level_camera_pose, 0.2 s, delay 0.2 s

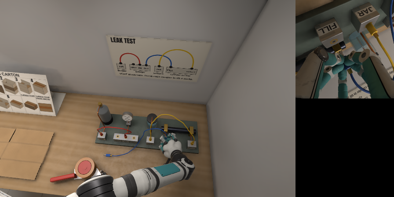R 106 951 318, -22 64 74, -18 -77 61, 14, tips 0 -13 142, 9 -4 140, 13 9 143, -13 9 143, -9 -3 140. Base. Camera 1069, 0 85 53, 100 0 0
R526738330478564574482423561014t500500500i500500500m500500500r500500500l500500500 B500500500

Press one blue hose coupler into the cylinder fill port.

R526739329478564574482423561001t500502499i497502498m490496495r510496495l502501499
